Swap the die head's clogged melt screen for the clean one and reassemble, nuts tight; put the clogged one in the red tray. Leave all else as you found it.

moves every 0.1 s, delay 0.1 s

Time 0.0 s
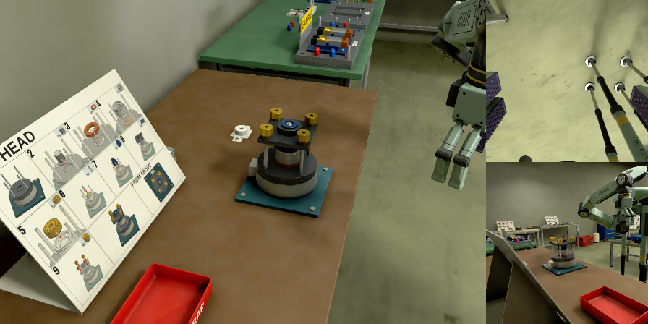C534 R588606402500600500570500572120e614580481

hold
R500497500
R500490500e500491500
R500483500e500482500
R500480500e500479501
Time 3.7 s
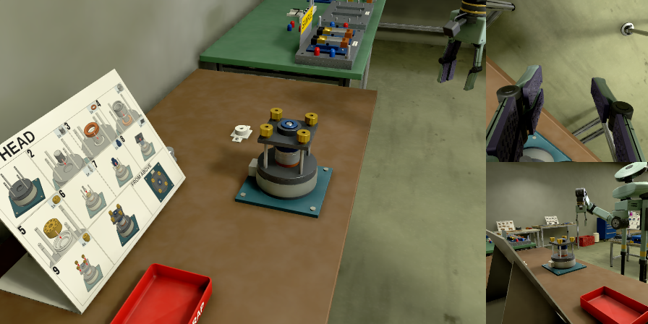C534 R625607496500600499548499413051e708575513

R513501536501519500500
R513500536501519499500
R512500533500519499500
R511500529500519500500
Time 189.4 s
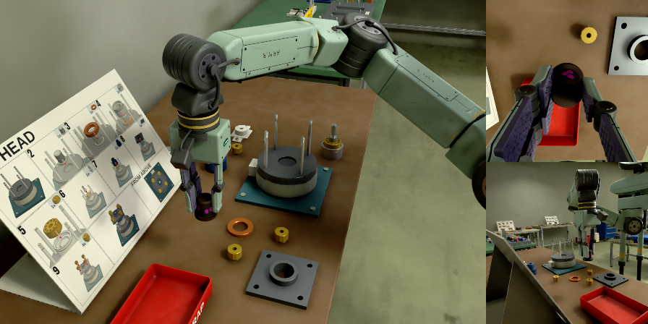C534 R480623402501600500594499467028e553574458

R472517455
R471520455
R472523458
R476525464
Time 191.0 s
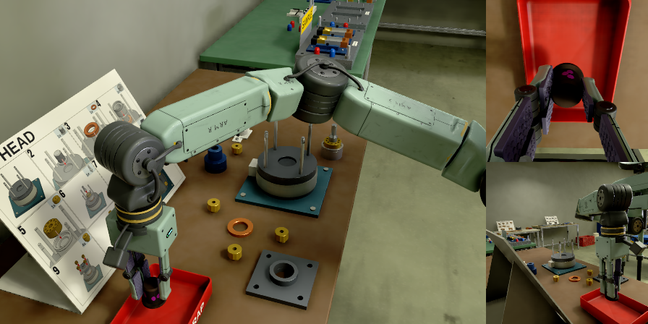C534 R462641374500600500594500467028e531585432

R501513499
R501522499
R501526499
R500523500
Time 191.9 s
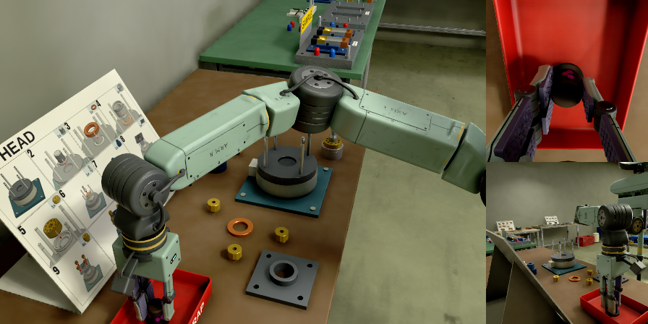C534 R462653374500600500594500467028e530590434

R500502500500500500511
hold
hold
R500494501
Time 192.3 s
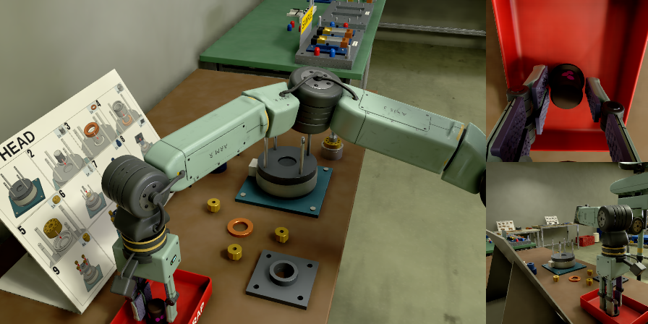C534 R462654374500600500594500467040e529591434

R500486501
R501478501500502500500
R501472503500505500500
R504471511500510500500
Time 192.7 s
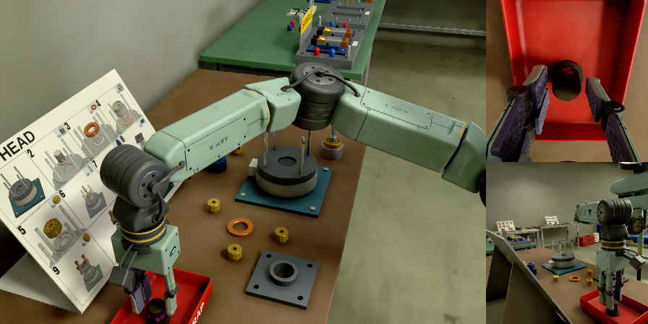C534 R462648374500600500594500466039e530588434

R508474523500514500500
R512477532500517499500
R514480538500518499500
R516482540500518500500
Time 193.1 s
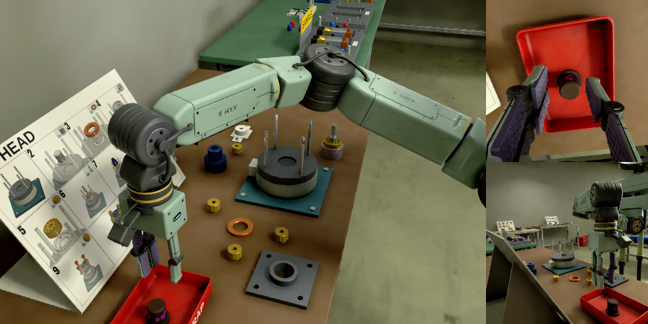C534 R466637383500600500586500448040e535581440

R516484542500518500500
R516485543500518499500
R516486543500518499500
R516488542500518499500e523502527
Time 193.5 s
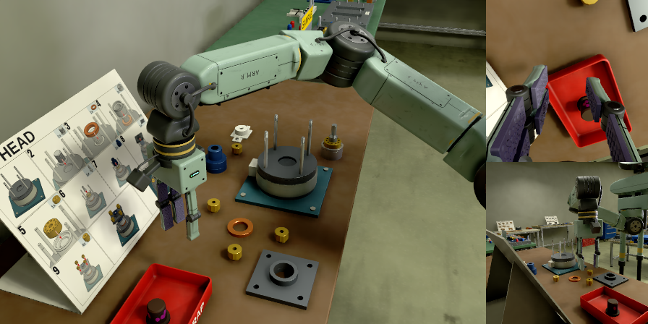C534 R473629401499600500568500427039e547576453

R516488544500518499500e523505526
R516489544500518499500e526499523
R517489543501518500500
R517489542501518500500
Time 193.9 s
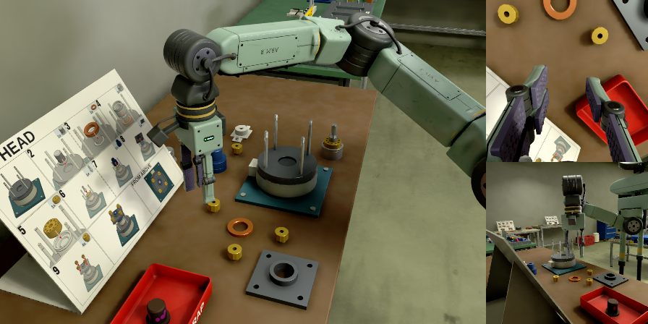C534 R481624419500600500546500411039e559575464

R516490543500518499500
R516490544500518499500
R516490544500518500500
R517491543500517500500
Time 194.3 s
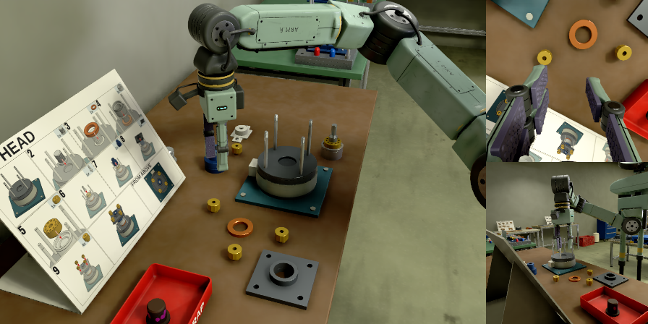C534 R488619438500600500520500402039e572572470

R517491544500518499500
R517492543500518499500
R516493541501518500500
R513494534501518500500
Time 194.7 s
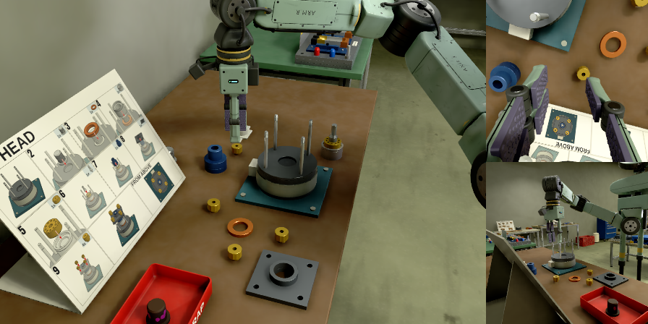C534 R496615457500600499493499400039e584570475

R509497525500518500500
R505500514500514500500
R502500506
R500499501
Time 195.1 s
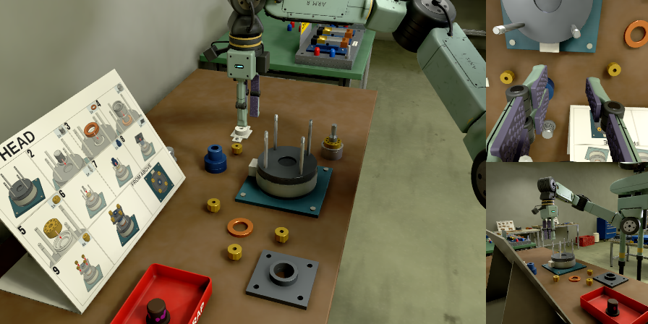C534 R501614468500600500468500405039e590569476

R500500500
hold
hold
hold
B508496500
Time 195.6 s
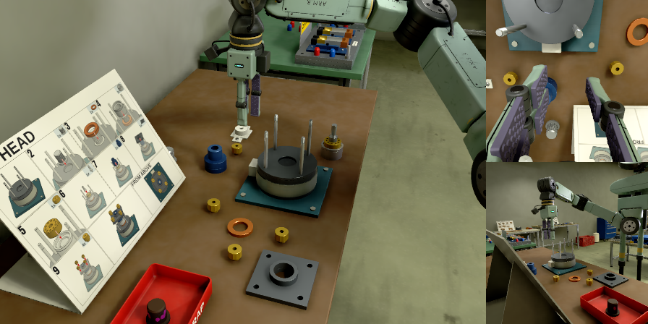C534 R501614468500600500467500405039e590569476

B523490500
B537485500
B545482500
B545482500
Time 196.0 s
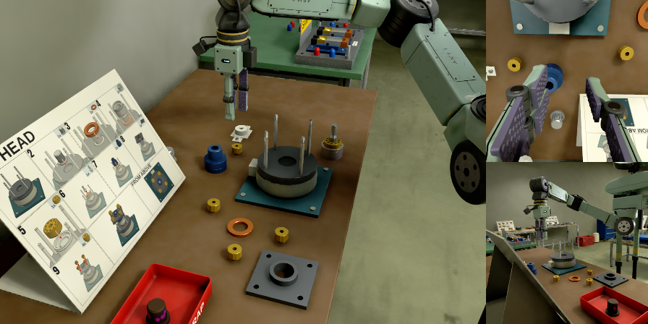C534 R492614476500600500467500405039e583569482

B538485500
B524491500
hold
hold
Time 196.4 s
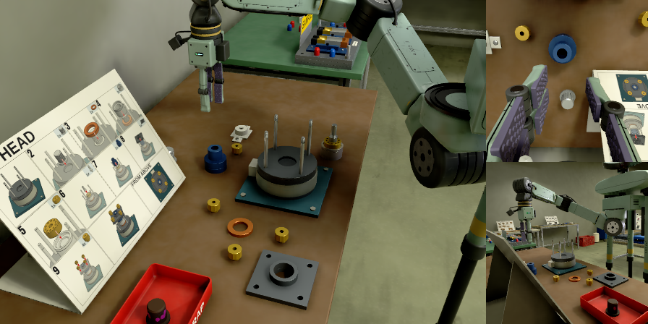C534 R481614487500600500467500405039e570569494

hold
hold
hold
hold
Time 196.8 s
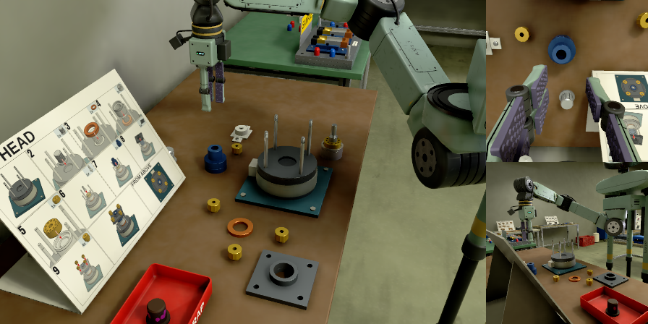C534 R481614486500600500467500405039e570569493

hold
hold
R500494500
R498488501500500500508
R488489504
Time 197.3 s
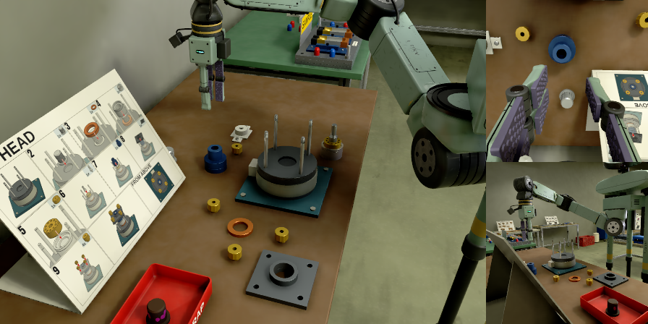C534 R481612486500600500467500405040e570568493

R476494508
R464499513
R456502516
R453506517
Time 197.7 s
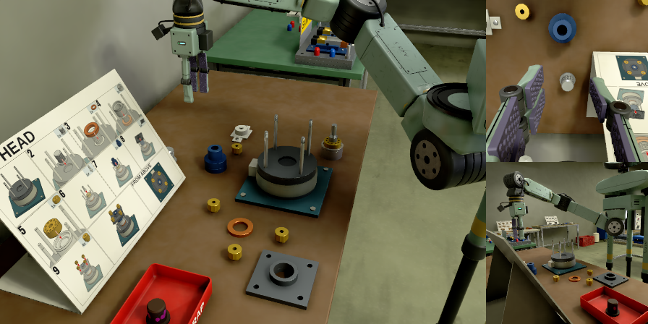C534 R467610492500600499467500405047e555570488

R456510516
R469515511
R481520507
R492530504
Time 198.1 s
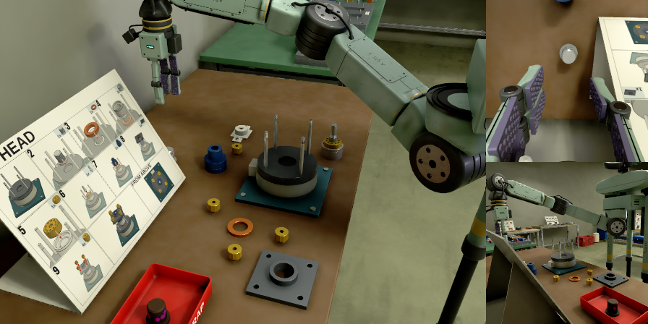C534 R454615497501600499467499405047e541575482

R498540502
R500548501
R500547500500500500500
R500536500
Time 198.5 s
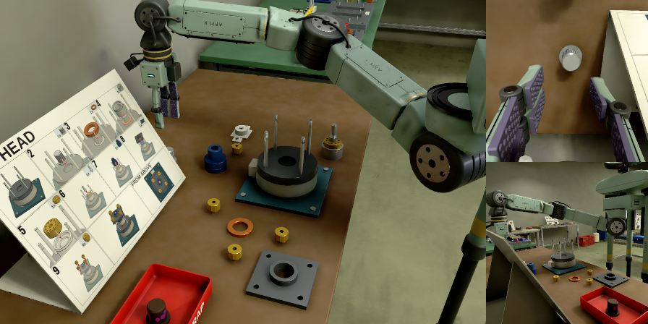C534 R453633498500600500467500405047e541582486

R500525499
R500513500
hold
hold
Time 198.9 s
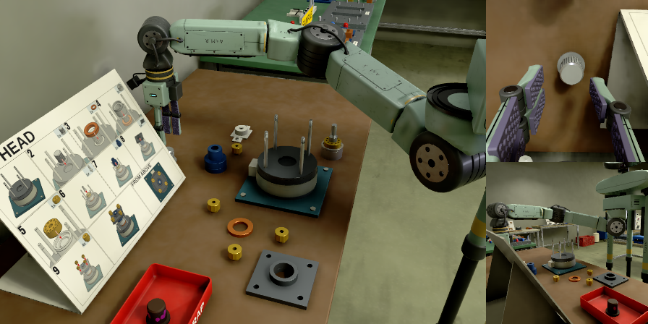C534 R453642497500600500467500405048e542587488

hold
hold
hold
R500500499
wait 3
R500511497
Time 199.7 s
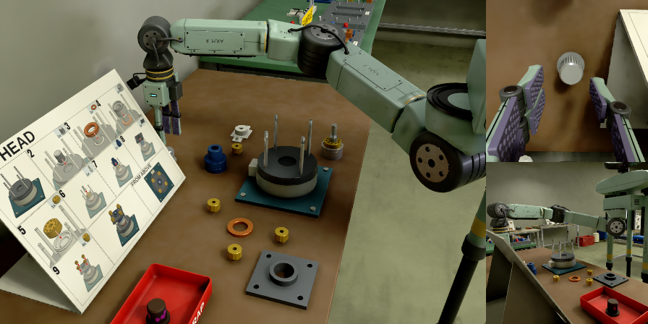C534 R453642497500600500467500405048e542587488

R499521494500500500493
R499524495
R500521499
R501516500
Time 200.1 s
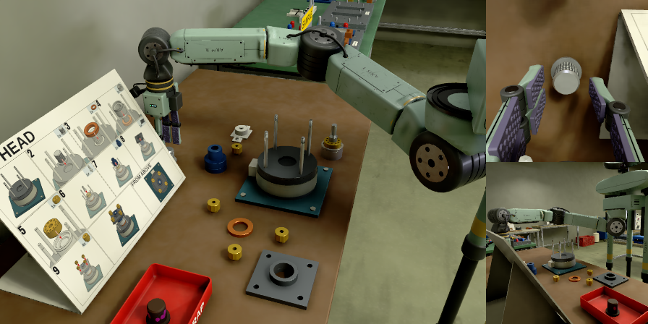C534 R452649495500600500467500405044e542590489

R500511500
hold
hold
hold
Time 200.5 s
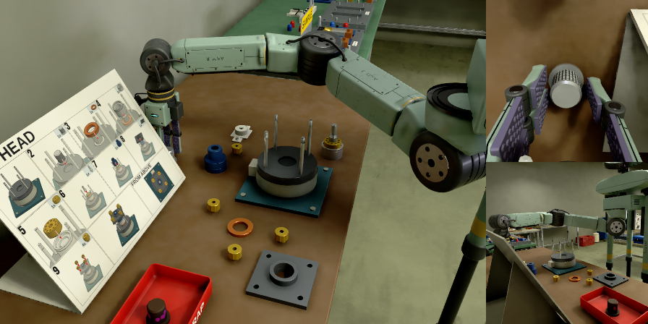C534 R452654496500600500467500405040e542592490

R500500500500500500480
hold
hold
hold
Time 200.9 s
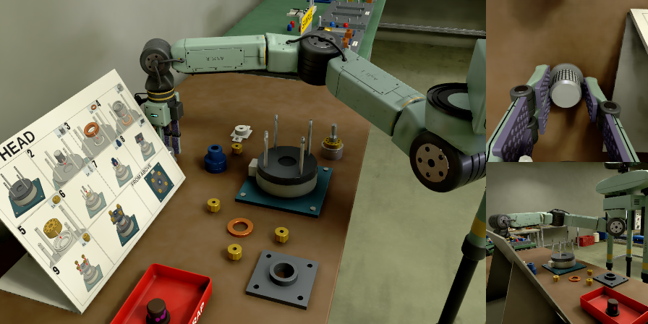C534 R452654496500600500467500405030e542592490

hold
hold
hold
hold
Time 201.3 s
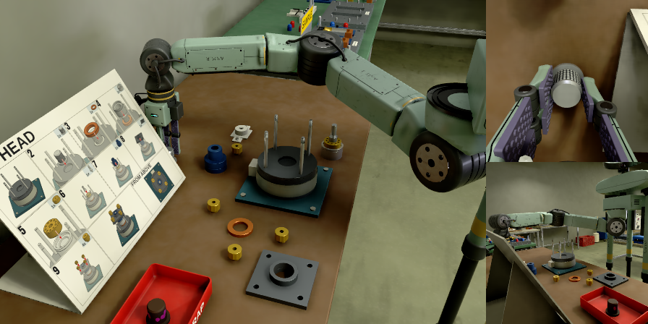C534 R452654496500600500467500405028e542592490

R500497500
R500493500
R500486500
R500480500
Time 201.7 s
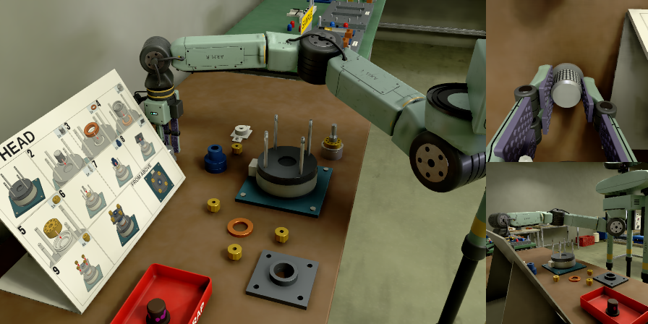C534 R452651496500600500467500405028e542591490

R500478501
R500481500
R500486500
hold
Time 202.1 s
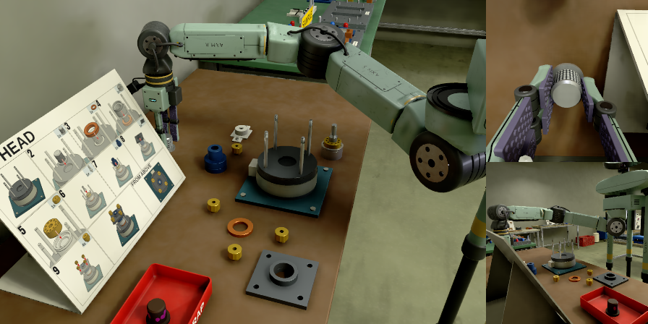C534 R452644496500600500467500405028e542588489

R500499500
hold
hold
R500488500
R500475500
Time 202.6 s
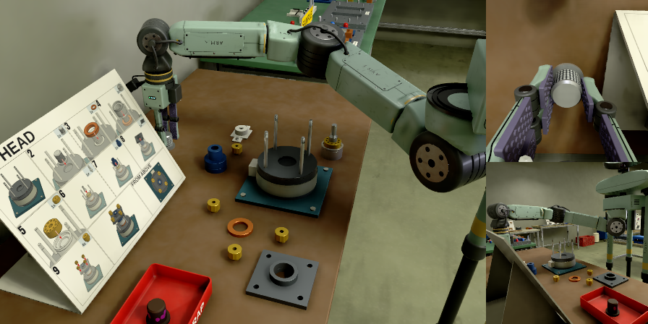C534 R452643496500600500467500405028e542587488

R500460501
R500451501
R500451499
R501458499500499500500
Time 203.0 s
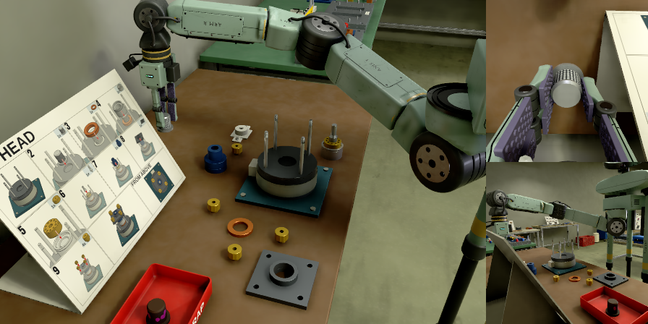C534 R452627496500600500467500405028e541580485

R503471499500493500500
R506484499500487500500
R512492498500483500500
R518493497500481500500
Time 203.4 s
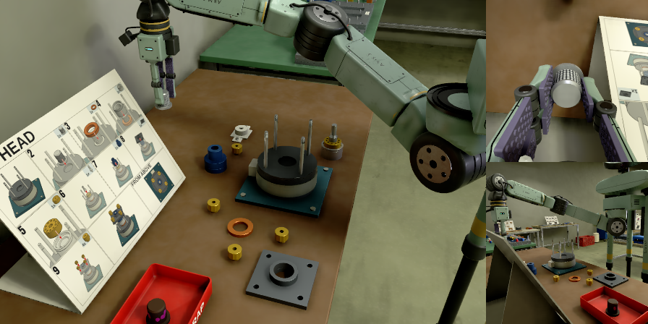C534 R454614495500600500477500403028e540575482

R524493496500481500500
R527494496500482500500
R529495495500481500500
R530496494499481499500
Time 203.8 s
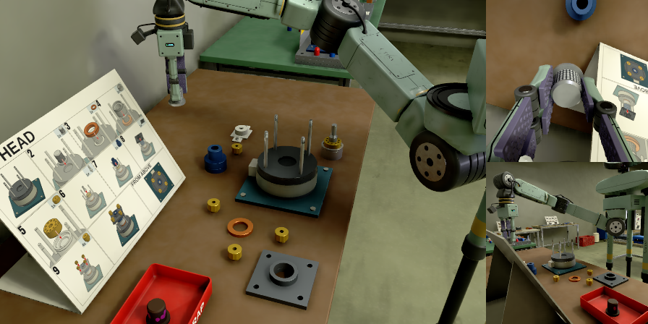C534 R463611494499600501505501400028e551572488

R529497494499481499500
R529498495499481499500
R529498495500481499500
R529498495500481499500
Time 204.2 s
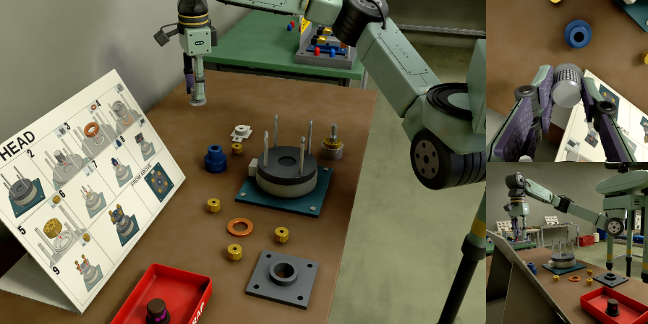C534 R476610491499600501534501406028e564572493

R529499494499481499500
R529499495499481499500
R530499495499481500500
R529499494500482500500
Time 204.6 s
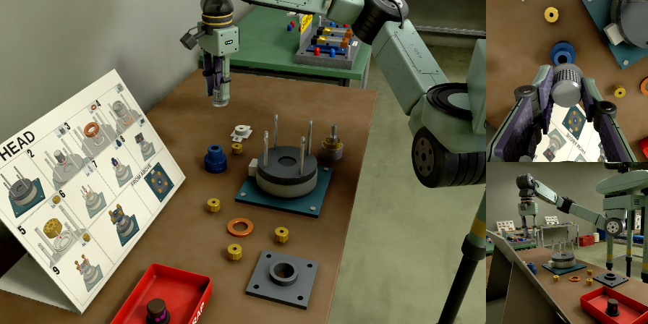C534 R490609488499600501562501422028e578573497

R529500495500481499500
R527500495499481499500
R523500496499481499500
R519501496500481499500
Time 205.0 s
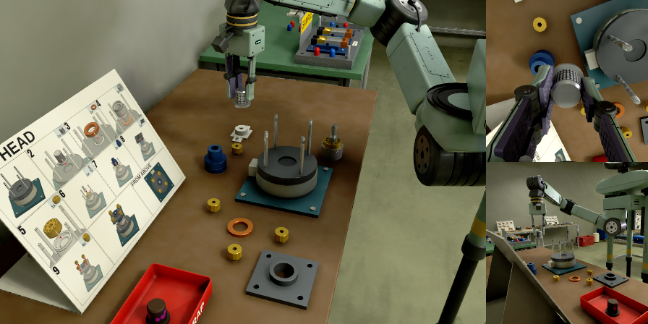C534 R501609485499600500580501439028e586575499

R514502497500481499500e512504502
R508502499500483500500e511494498
R504501500500489500500e508492497
Re503495498
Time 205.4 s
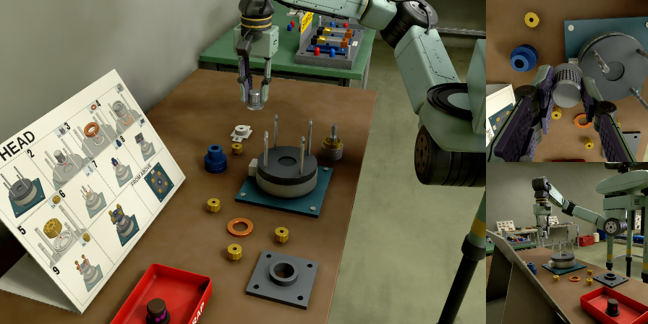C534 R507610484499600500593501464028e592576499

hold
hold
B496502500
B484506500
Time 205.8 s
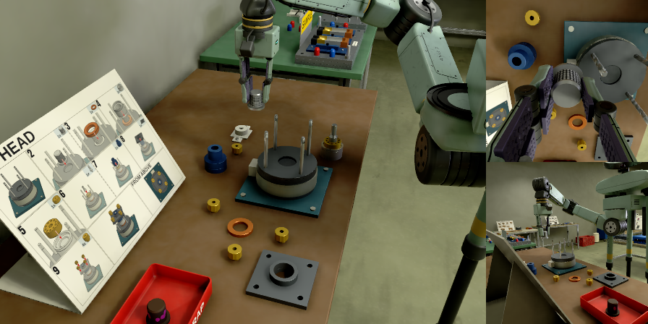C534 R508610484500600500595500467028e593575499

B469512500
B458516500
B453519500
B459517500
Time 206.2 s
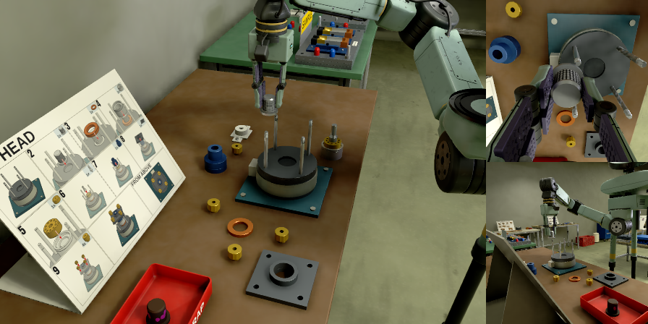C534 R517610476500600500594500467028e602575491

B469512500
B485505500
hold
hold
